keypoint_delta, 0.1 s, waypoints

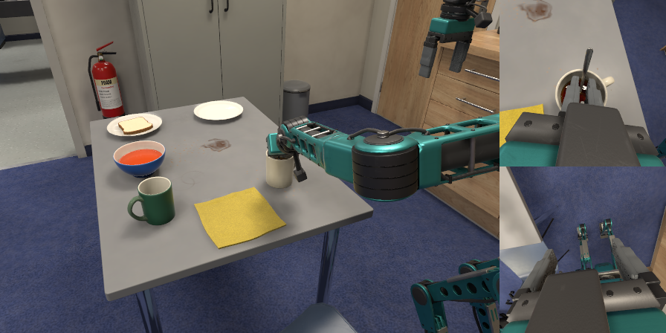R 484 271 902, 0 100 0, 92 0 39, 94. L 77 483 858, -11 66 75, 99 0 14, 15. Camera 1307, -1 52 85, 100 1 0

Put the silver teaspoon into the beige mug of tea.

R500500500 L499497498506501501497501501
